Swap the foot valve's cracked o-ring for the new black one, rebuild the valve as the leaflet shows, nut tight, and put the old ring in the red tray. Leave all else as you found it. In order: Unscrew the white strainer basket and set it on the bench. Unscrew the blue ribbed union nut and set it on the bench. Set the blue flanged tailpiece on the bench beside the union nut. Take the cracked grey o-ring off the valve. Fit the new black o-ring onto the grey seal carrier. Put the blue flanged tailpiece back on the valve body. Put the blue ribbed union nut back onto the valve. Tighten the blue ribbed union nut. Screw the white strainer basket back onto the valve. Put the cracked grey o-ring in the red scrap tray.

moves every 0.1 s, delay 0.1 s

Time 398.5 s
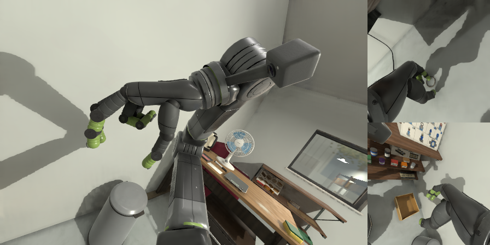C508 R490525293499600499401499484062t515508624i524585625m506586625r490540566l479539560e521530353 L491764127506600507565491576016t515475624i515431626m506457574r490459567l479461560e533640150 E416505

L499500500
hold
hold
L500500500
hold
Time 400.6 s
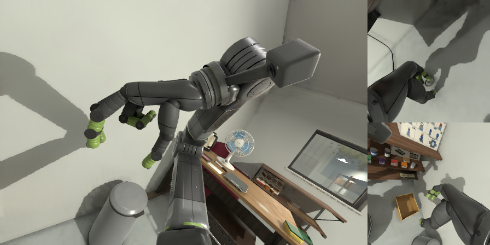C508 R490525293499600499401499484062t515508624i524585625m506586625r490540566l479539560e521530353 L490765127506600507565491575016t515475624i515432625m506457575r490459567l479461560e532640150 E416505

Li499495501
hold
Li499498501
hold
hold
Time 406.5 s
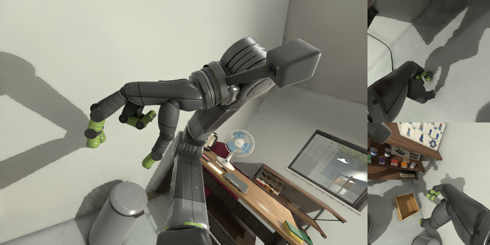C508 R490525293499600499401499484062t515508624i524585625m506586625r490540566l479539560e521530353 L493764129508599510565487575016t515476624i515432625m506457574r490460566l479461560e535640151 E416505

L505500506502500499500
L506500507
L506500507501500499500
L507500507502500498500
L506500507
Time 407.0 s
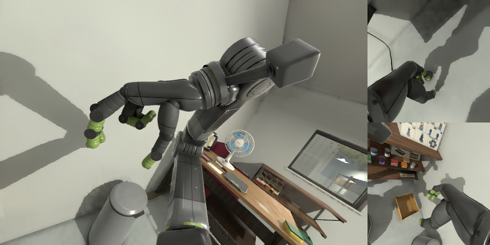C508 R490525293499600499401499484062t515508624i524585625m506586625r490540566l479539560e521530353 L495764132510599512564484575017t515476624i515430626m506457574r490460566l479461560e538640151 E416505

L506500507i500502500
L506500507501500499500
L506500506502500499500
L505500506502500499500
L505500506i500502499
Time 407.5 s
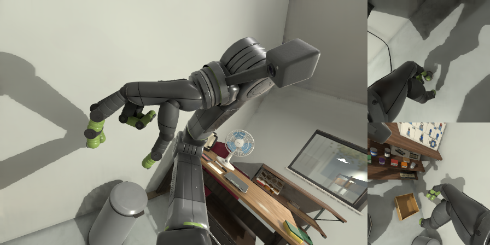C508 R490525293499600499401499484062t515508624i524585625m506586625r490540566l479539560e521530353 L498764136511598514564482575017t515476624i515430626m506457574r490460566l479461560e541639151 E416505

L505500506501500499500
L504500505501500499500
L503499504501500499500
L504499503501500499500i500499501
L504500503
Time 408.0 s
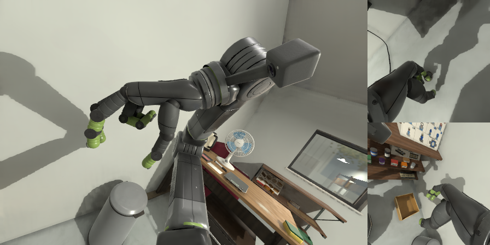C508 R490525293499600499401499484062t515508624i524585625m506586625r490540566l479539560e521530353 L500764138513598516563479574016t515476624i515432625m506457574r490460566l479461560e543639152 E416505

L503500503501500500500
hold
hold
hold
Li500501499
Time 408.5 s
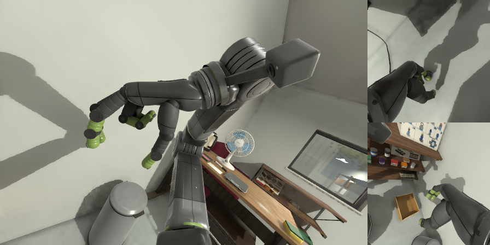C508 R490525293499600499401499484062t515508624i524585625m506586625r490540566l479539560e521530353 L501764139513598516564479574017t515476624i515430626m506457574r490460566l479461560e543639152 E416505

hold
hold
L501500501i500501500
hold
L500499500
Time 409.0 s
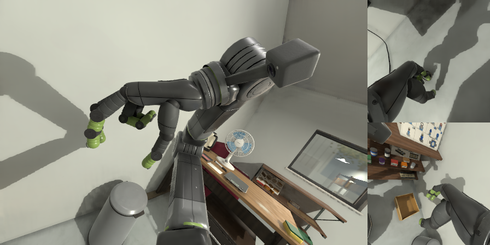C508 R490525293499600499401499484062t515508624i524585625m506586625r490540566l479539560e521530353 L501764139513598516564479574017t515476624i515431625m506457574r490460566l479461560e543639152 E416505

L499498499
L498498498
L497498498
L497498497
L497498496
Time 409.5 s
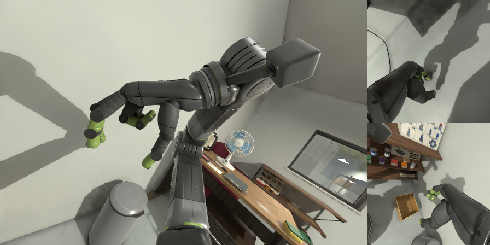C508 R490525293499600499401499484062t515508624i524585625m506586625r490540566l479539560e521530353 L500763138513598517563479574016t515476624i515431625m506457574r490460566l479461560e544638151 E416505

L497498496
L496499496
L496499496
L497500496
L498500496
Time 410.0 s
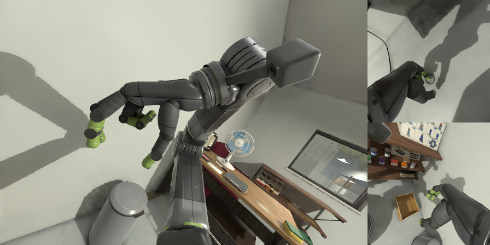C508 R490525293499600499401499484062t515508624i524585625m506586625r490540566l479539560e521530353 L498763136513598517564479574016t515476624i515431625m506457574r490460566l479461560e542638150 E416505

L498499496
L498499496
L498499497
hold
hold
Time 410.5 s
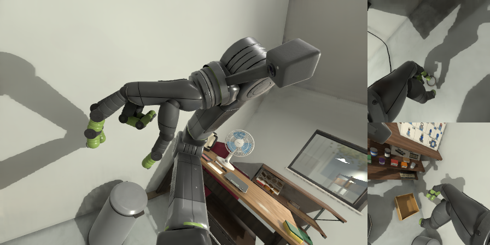C508 R490525293499600499401499484062t515508624i524585625m506586625r490540566l479539560e521530353 L497763135513598517563479574016t515476624i515431625m506457574r490460566l479461560e541638149 E416505

L500499500
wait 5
L501499501
hold
hold
hold
hold
L499500499
hold
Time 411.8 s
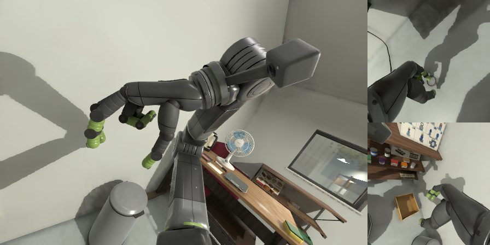C508 R490525293499600499401499484062t515508624i524585625m506586625r490540566l479539560e521530353 L498763135513598516563479574016t515476624i515431625m506457574r490460566l479461560e542638149 E416505

L499500499
hold
L499500500
L499501500
hold
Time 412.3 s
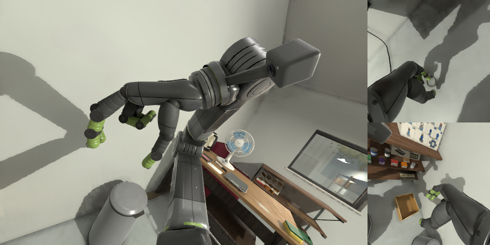C508 R490525293499600499401499484062t515508624i524585625m506586625r490540566l479539560e521530353 L497763135513598517563479574016t515476624i515431625m506457574r490460566l479461560e541639149 E416505

L500501499
hold
L500501499
hold
L500500501i500499500
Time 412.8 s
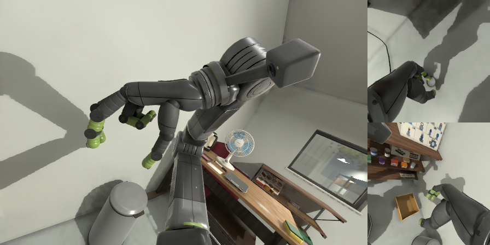C508 R490525293499600499401499484062t515508624i524585625m506586625r490540566l479539560e521530353 L497764134513598516563479574016t515476624i515432625m506457574r490460566l479461560e540639149 E416505

L500501501
hold
L500499500
Li499498501
Li499498501
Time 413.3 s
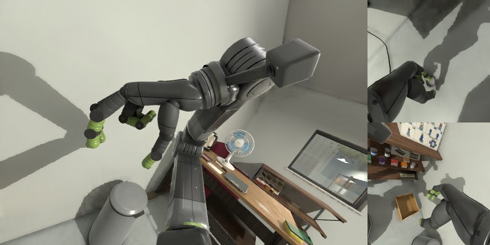C508 R490525293499600499401499484062t515508624i524585625m506586625r490540566l479539560e521530353 L497764135513598516563479574016t515476624i515431625m506457574r490460566l479461560e540639150 E416505

hold
Li500499500
hold
hold
L500500500
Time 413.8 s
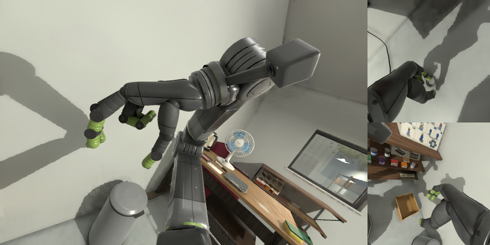C508 R490525293499600499401499484062t515508624i524585625m506586625r490540566l479539560e521530353 L497764135513598516564479574016t515476624i515431625m506457574r490460566l479461560e540639150 E416505

hold
hold
L500501500
hold
L500500500i499498501
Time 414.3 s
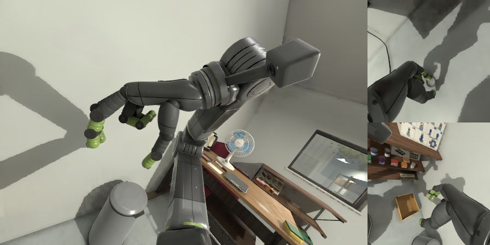C508 R490525293499600499401499484062t515508624i524585625m506586625r490540566l479539560e521530353 L497764134513598516563479574016t515476624i515432625m506457574r490460566l479461560e539639150 E416505

Li499497501
hold
L500500499
hold
Li499496500
L499500499
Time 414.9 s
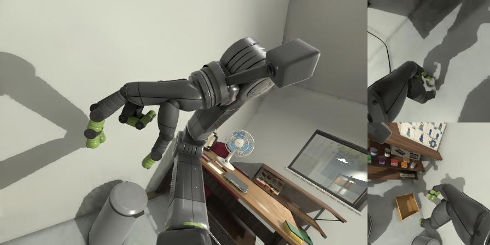C508 R490525293499600499401499484062t515508624i524585625m506586625r490540566l479539560e521530353 L497764134513598516564479574016t515476624i515432626m506457574r490460566l479461560e540639150 E416505

hold
L499500498i500496500
Li500495501
hold
L500501499
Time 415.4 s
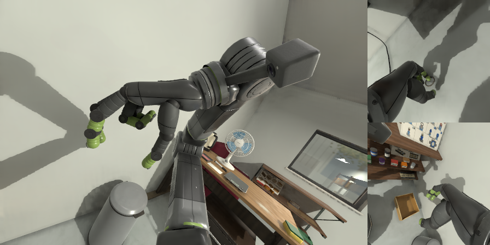C508 R490525293499600499401499484062t515508624i524585625m506586625r490540566l479539560e521530353 L497764134513598516564479574016t515476624i515432625m506457574r490460566l479461560e539639149 E416505

L500501499
L499500499i499494501
hold
L499500498
hold
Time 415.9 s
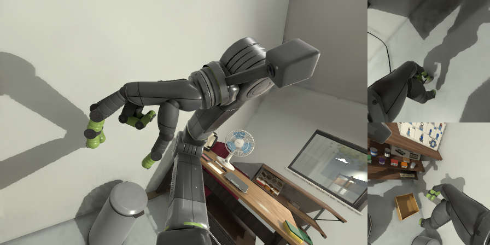C508 R490525293499600499401499484062t515508624i524585625m506586625r490540566l479539560e521530353 L496764134513598516563479574016t515476624i515432625m506457574r490460566l479461560e539639149 E416505

Li499493501
L500500499
hold
Li499492501
hold
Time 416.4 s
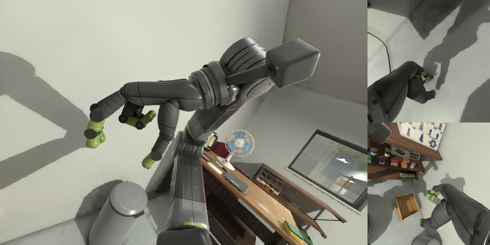C508 R490525293499600499401499484062t515508624i524585625m506586625r490540566l479539560e521530353 L496764134513598516564479574016t515476624i515432625m506457574r490460566l479461560e539639149 E416505

hold
L499500497
L498500496i499496500
L497500496t501495499i500503499r500500499l500500499
L497500497t501491498i501511498m500500497r500500497l500500497
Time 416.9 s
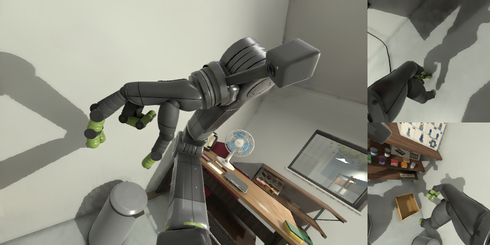C508 R490525293499600499401499484062t515508624i524585625m506586625r490540566l479539560e521530353 L496764133513598516563479574016t515475624i515430625m506457574r490460566l479461559e539639148 E416505

L497499498t501487497i502515497
L498499498t500493498i501508498m500500497r500500497l501500497
L498500498t499505502i499496502m500500503r500500503l500500502
L498500498t500506502i499494502r500500503
L497500498t500500501i500501500m500500501r500500501l500500502
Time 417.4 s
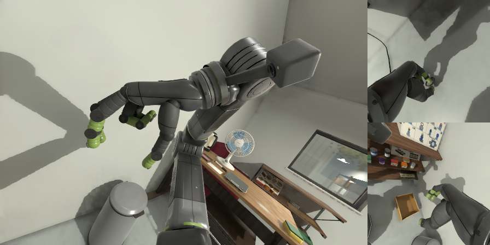C508 R490525293499600499401499484062t515508624i524585625m506586625r490540566l479539560e521530353 L494764132513598517563479574007t515470624i516437625m507457573r490460565l479461558e537639148 E416505

L498500498t500501500i500499500m500500501r500500501l500500501
hold
Li499497501
Lt500501501i499497501
hold
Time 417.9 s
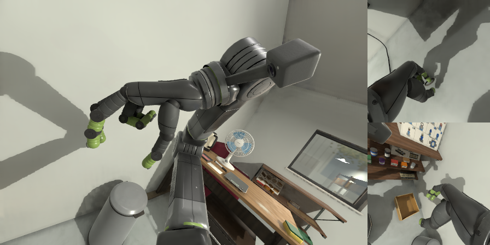C508 R490525293499600499401499484062t515508624i524585625m506586625r490540566l479539560e521530353 L494764131513598516564479574008t515471624i516438625m507457574r490460566l479461559e537639148 E416505

Li499497501
hold
Li499497501
Li499496501
L500500499
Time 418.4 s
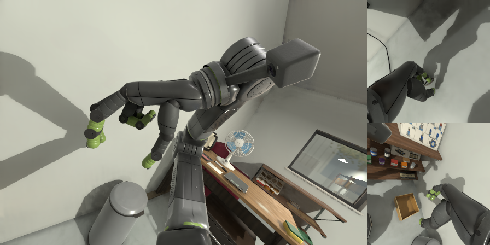C508 R490525293499600499401499484062t515508624i524585625m506586625r490540566l479539560e521530353 L494764131513598516564479574008t515470625i515437625m507457574r490460566l479461559e537639148 E416505

L499500498t500498499i500499500
L498500496t500494499i500505499m500500499r500500499
L497501495t501490497i502509497m500500497r500500497l500500498
L497501495t501487496i502512496l501500497
L497500497t501489497i502510497m500500497r500500497
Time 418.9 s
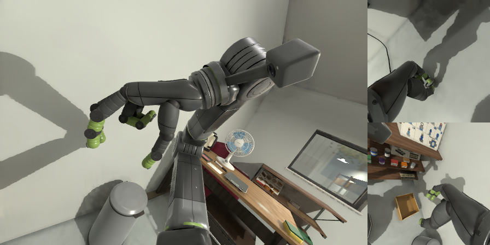C508 R490525293499600499401499484062t515508624i524585625m506586625r490540566l479539560e521530353 L493764130513598517563479574000t516461622i517446623m507457572r490460564l479461558e535639148 E416505

L499500498m500500497r500500497l501499497
L499500499t499505503i499495503m499500503r500500503l500500503
Lt499503503i499496503
Lt499501502i499498502
Lt500497500i500500501
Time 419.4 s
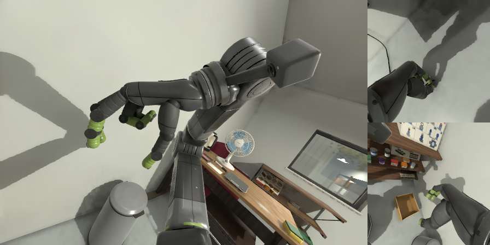C508 R490525293499600499401499484062t515508624i524585625m506586625r490540566l479539560e521530353 L492765129513598517563479574000t515462625i517446625m506457574r490460566l479461559e534639147 E416505

Lt500494500i500502501
hold
Lt500497499
Lt501490497i501508497m501500499r500500499l500500499
Lt501486495i502514495m501500497r500500497l500500497
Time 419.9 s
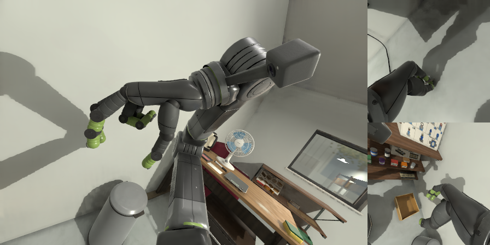C508 R490525293499600499401499484062t515508624i524585625m506586625r490540566l479539560e521530353 L493765129513598516563479574000t515459625i516448626m506457574r490460566l479461560e534639148 E416505

Lt502483494i503516494
Lt502484494m500500497r500500497l501500497
Lt502486495i502514494m500500497r500500497l501499497
Lt501488496i499512495m500500497
L500499500i499511496m500500497r500500497l500500498
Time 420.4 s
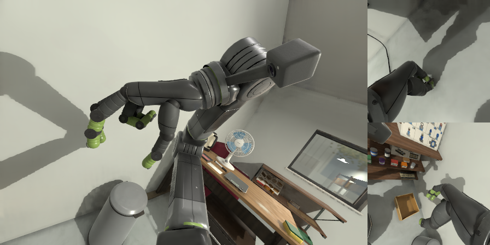C508 R490525293499600499401499484062t515508624i524585625m506586625r490540566l479539560e521530353 L493765129513598517563479574000t514458625i516448626m507457569r491460561l480460555e534639148 E416505

L500497500t503484494i503515494m500500497r499500497l500500498
L501495499t503486495i503514495m500500497l500500498
L501493499t502489496i502512496r500499498
L501493500t502488496i500512495m500499498l500499499
L501492502t501492497i499507497r500498500
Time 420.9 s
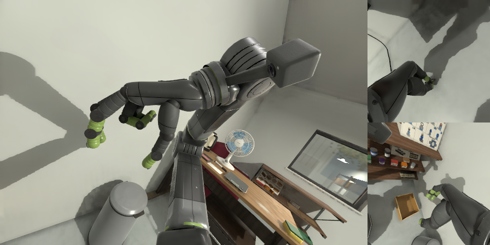C508 R490525293499600499401499484062t515508624i524585625m506586625r490540566l479539560e521530353 L493763129513598516563479574000t514458625i517449626m507457565r490459558l479460552e537638145 E416505

L501492502t501494498i500505498m500499501l500499501
L500491502t502492498i501507498m500500502r499499502l500500502
L501491502501500499500r500500501l500500501
L502491504
L504491505502501499500m500500499r500500499
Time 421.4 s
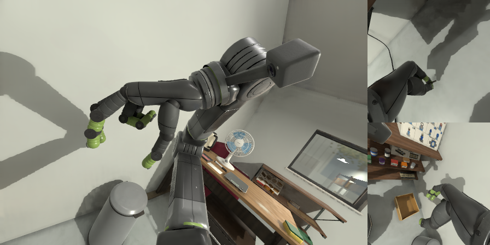C508 R490525293499600499401499484062t515508624i524585625m506586625r490540566l479539560e521530353 L493758130514598517563478574000t514458625i516448626m507456566r490458559l478459554e542636142 E416505

L505491505502501499500
L505491504503500498500
L505492506503500498500
L506492506503500498500
L507492507503500498500
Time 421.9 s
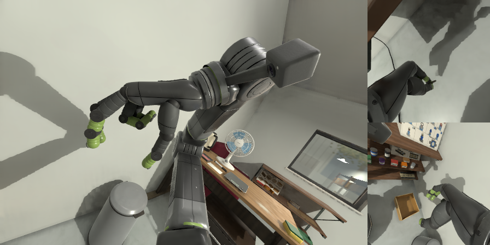C508 R490525293499600499401499484062t515508624i524585625m506586625r490540566l479539560e521530353 L496754133517596521563473573000t514458625i516448626m507456565r490458559l478459553e547633137 E416505

L507492506502500498500
L507493505502500498500
L506494505
L505494505502500499500
L505494507502500499500
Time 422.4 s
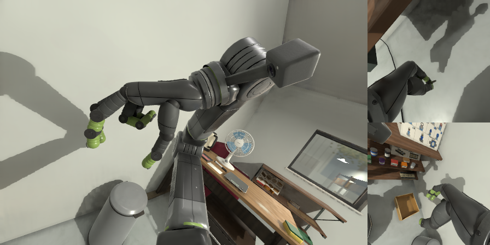C508 R490525293499600499401499484062t515508624i524585625m506586625r490540566l479539560e521530353 L499751136520595524562469572000t514458625i516448626m507456565r490458559l478459553e550631135 E416505

L506494506
L507495506501500499500
L505496505501500499500
L505496505501500499500
L506496504501500499500
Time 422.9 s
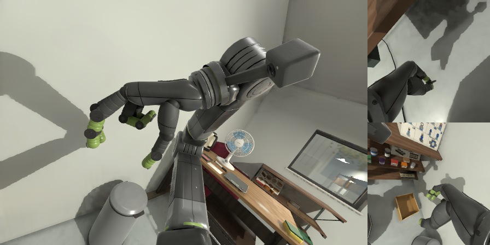C508 R490525293499600499401499484062t515508624i524585625m506586625r490540566l479539560e521530353 L502749139521594526561466571000t514458625i516448626m507456565r490458559l478459553e553629134 E416505

L505497504
L504497504501500499500
L503498505
hold
hold
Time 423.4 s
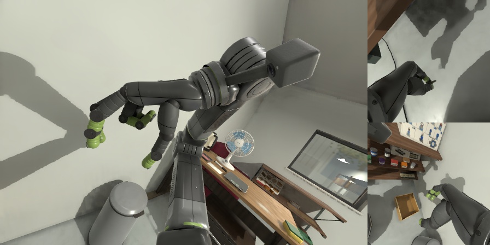C508 R490525293499600499401499484062t515508624i524585625m506586625r490540566l479539560e521530353 L504748141523594527561465571000t514458625i516448626m507456565r490458559l478459553e555629134 E416505

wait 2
R502496499 L499496499
R503490499500500501500e504492500 L498492499500500501500e502494504
R504484499e506486500 L497486499e503489509
R505480499e506481501 L497482500501500501500e503484512
R503479499e504480500 L499479501e503481512
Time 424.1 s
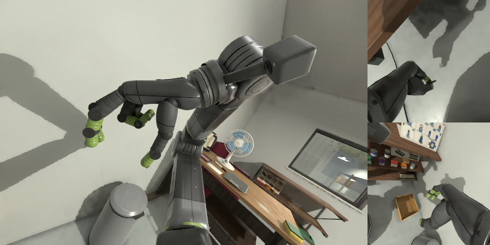C508 R487525293498600499401498484062t515508624i524585625m506586625r490540566l479539560e519530353 L499749142522594527561465571000t514458625i516448626m507456565r490458559l478459553e552630137 E416505

R501474499500500501500e504476499 L499475500500500501500e504478511
R501470499e503474498 L499471501e506476509
R502473499e505475498 L499473500e504477508
R501477500e507477499 L500477500e501478508
R501479500e509478500 L501479499e499478507
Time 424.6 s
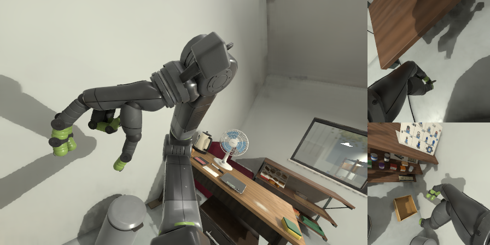C507 R474531295498600499401498483062t515508624i524585625m506586625r490540566l479539560e507536354 L485755143520594528561466571000t514458625i516448626m507456565r490458559l478459553e541637143 E416505

R501477500e509477500 L500478500e499477507
R501477499e509476499 L500477500e500477507
R500476499e508476499 L500476500e501477506
R500477499e507477499 L501477499e500477505
R500477500e507477499 L501477500e500477506
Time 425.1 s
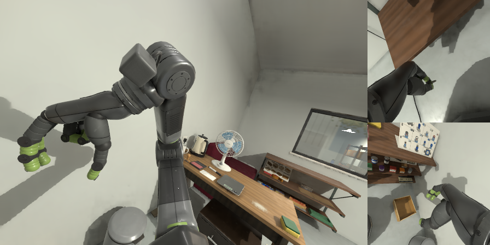C507 R461536296498600499401498483062t515508624i524585625m506586625r490540566l479539560e498541355 L473760144520594528561466572000t514458625i516448626m507456565r490458559l478459553e529642148 E416505

R500478500e508478499 L500478500e498477506
R500477499e507477499 L501478500e499477505
R500478499e506477498 L500478500e498477505
R499477499e505477498 L501477500e499477505
R499478499e506478499 L501478500e498477505
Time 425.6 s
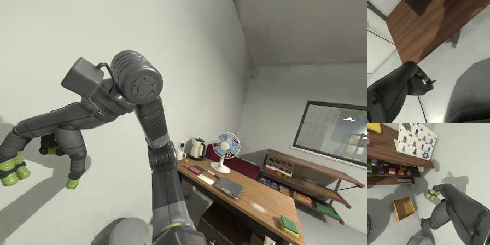C507 R450540297498600499401498483062t515508624i524585625m506586625r490540566l479539560e489545356 L462764146520594528561466572000t514458625i516448626m507456565r490458559l478459553e517646151 E416505

R499478500e506477498 L501478500e498477504
R499478500e505478498 L501478500e498477504
R499477499e504477498 L501477499500500499500e498477504
R499478499500500500500e504478498 L502478499e498477505
R498478499e503478498 L502478500e498477504
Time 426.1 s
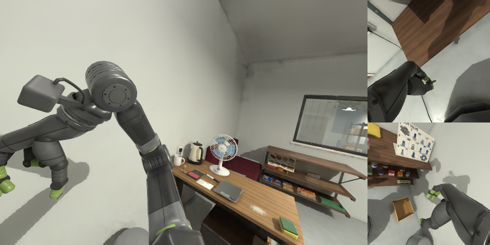C506 R439543298498600499402498483062t515508624i524585625m506586625r490540566l479539560e482548356 L453767146521594528561465572000t514458625i516448626m507456565r490458559l478459553e506648155 E416505

R498478500500500499500e502479498 L501478500e498477504
R498477500e502478497 L501478500e498477504
R498479500e502479498 L501479500e497477504
R498479499e501480498 L501479499e498477504
R498480499e500482498 L501480499500500499500e496477505
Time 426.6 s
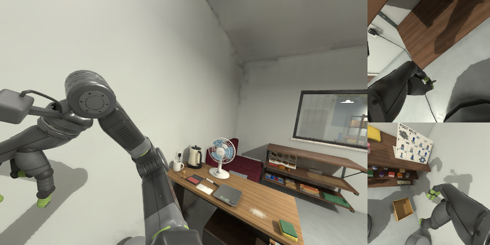C506 R431545299499600499401499483062t515508624i524585625m506586625r490540566l479539560e475550355 L445769147521594528560465572000t514458625i516448626m507456565r490458559l478459553e497649157 E416505

R498483499e501483499 L501483500e491478505
R498488499e501488499 L501488500e490482505
L501493500
R498498500500500499500
hold
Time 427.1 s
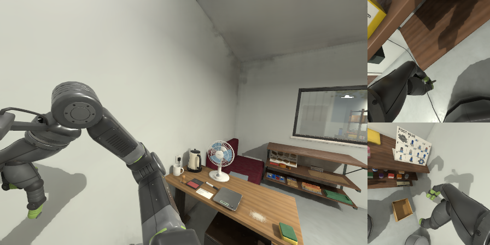C506 R426548299499600499402499483062t515508624i524585625m506586625r490540566l479539560e470554355 L442771148522594528560465572000t514458625i516448626m507456565r490458559l478459553e490650159 E416505

hold
hold
L510499495
R500499499 L519498491499499500500
L526498488499498500500
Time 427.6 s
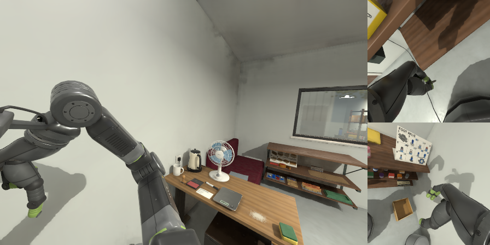C506 R426547299500600499402499483062t515508624i524585625m506586625r490540566l479539560e470553355 L445771147522594528560465572000t514458625i516448626m507456565r490458559l478459553e495650159 E416505

L526497487499497500500
L528495485499497500500
L528493485499497501500
L529492484
L528492483499498501500
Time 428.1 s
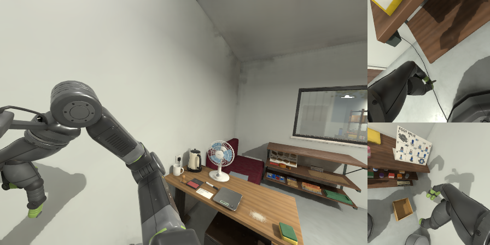C506 R426547299500600499402499483062t515508624i524585625m506586625r490540566l479539560e470553355 L458768140520594527557467575000t514458625i516448626m507456565r490458559l478459553e509648156 E416505

L529490481
L531488480499499501500
L532487479
L532486479499500501500
L531483478498500501500
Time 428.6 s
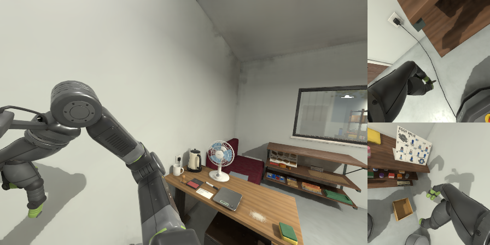C506 R426547299500600499402499483062t515508624i524585625m506586625r490540566l479539560e470553355 L474763130518595526556469577000t514458625i516448626m507456565r490458559l478459553e523642150 E416505

L530480476498500501500
L530477473498501501500
L531474470498502501500
L529470468498502502500
L526467468498502502500
